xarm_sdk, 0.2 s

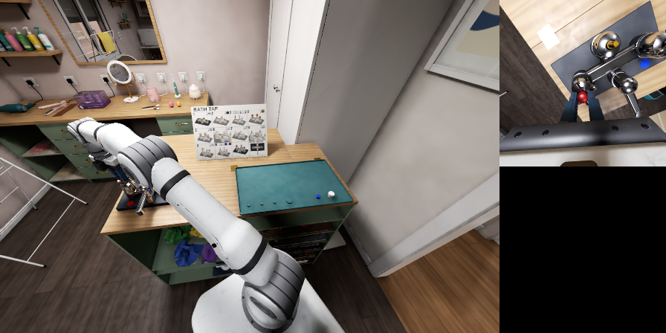R 695 316 141, -1 -1 -100, -74 -67 1, 17. Base. Head -31 43. Camera -6 107 657, 63 -38 -68, -51 -86 0
arm.set_servo_cartesian([695.3, 315.6, 141.1, 179.4, -0.1, -47.6])
arm.set_gripper_position(130)
base.move(0.0, 0.0, 0.0)
head.move(-30.9, 42.7)

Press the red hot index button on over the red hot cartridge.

arm.set_servo_cartesian([695.6, 315.7, 142.8, 179.2, -0.1, -47.6])
arm.set_gripper_position(69)
base.move(-0.1, -0.1, 0.0)
head.move(-30.8, 42.7)
